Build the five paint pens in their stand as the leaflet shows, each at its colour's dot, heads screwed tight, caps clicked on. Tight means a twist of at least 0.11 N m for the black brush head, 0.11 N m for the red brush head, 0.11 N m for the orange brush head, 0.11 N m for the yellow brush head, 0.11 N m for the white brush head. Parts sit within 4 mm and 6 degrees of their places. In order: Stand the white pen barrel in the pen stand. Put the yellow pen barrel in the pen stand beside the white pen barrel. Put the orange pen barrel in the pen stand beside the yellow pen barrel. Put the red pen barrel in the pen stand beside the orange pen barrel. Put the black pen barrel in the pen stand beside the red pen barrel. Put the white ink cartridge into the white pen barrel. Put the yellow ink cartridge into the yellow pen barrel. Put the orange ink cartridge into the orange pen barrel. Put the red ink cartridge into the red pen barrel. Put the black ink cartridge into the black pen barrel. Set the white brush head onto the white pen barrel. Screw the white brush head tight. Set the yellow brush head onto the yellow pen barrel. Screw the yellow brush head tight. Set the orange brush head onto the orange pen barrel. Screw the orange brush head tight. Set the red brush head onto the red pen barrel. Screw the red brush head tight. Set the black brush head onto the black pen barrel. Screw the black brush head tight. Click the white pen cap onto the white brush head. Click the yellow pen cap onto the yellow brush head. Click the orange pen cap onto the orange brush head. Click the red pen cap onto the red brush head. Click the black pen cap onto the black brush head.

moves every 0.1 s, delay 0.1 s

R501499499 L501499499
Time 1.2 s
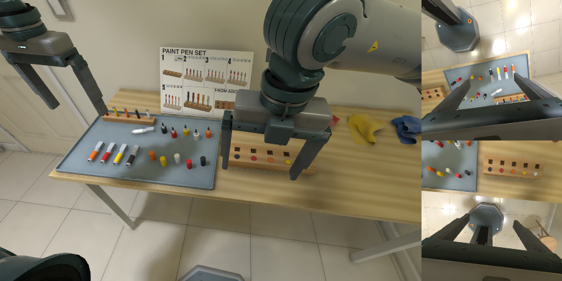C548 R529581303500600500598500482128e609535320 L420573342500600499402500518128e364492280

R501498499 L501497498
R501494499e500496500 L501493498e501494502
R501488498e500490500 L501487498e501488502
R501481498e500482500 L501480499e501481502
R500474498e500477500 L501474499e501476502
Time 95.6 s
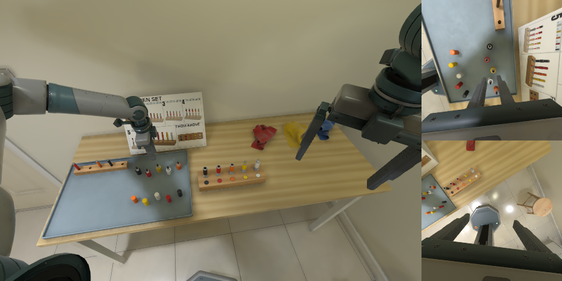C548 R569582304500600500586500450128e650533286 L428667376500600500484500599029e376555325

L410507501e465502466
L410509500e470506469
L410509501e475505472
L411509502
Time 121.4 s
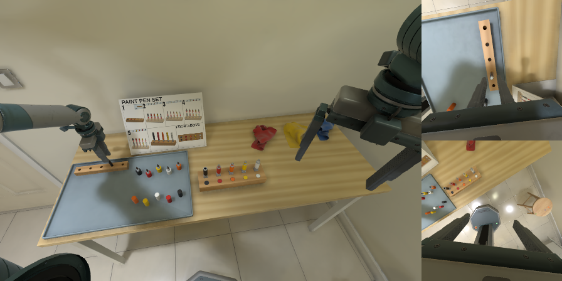C548 R569583304500600499586500450128e650534286 L379678381500600499484501599029e365561313

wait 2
L501499499
hold
L502499499
L503498499
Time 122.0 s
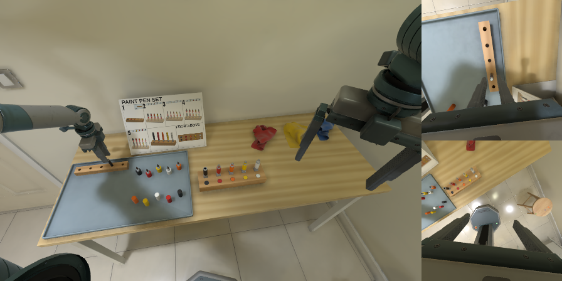C548 R569583304500600499586500450128e650534286 L378678381500600500484500599029e365561313

L503498499
hold
hold
hold
L502508499
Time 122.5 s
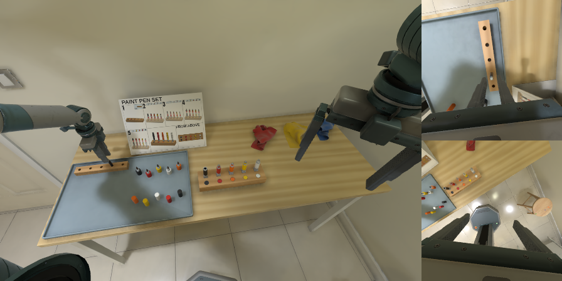C548 R569583304500600499586500450128e650534286 L379678381500600500484500599029e365561313

L502516499
L502516499
L501510499
hold
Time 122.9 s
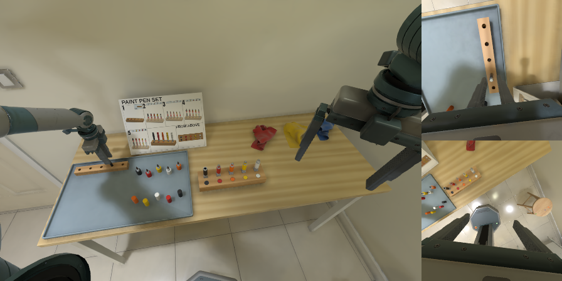C548 R569583304500600499586500450128e650534286 L379683381500600499484500599029e367564314

hold
hold
hold
hold
hold
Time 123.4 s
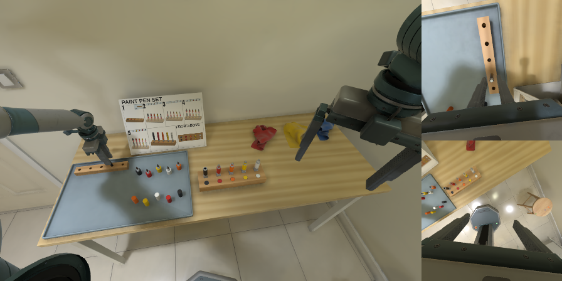C548 R569583304500600499586500450128e650534286 L379683381500600500484500599029e367564314

L500498499
hold
hold
L501498499500500500470
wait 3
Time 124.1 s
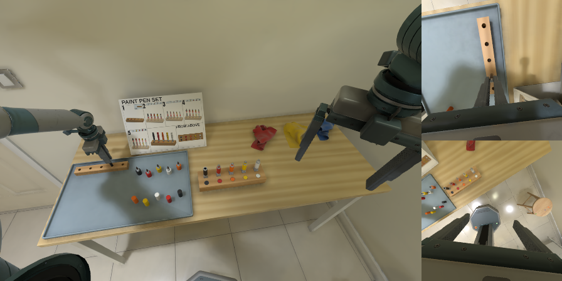C548 R569583304500600499586500450128e650534286 L379683381500600500484500599010e367564314

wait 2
L501486498
L502474497
L505465498
L511464497e494482496
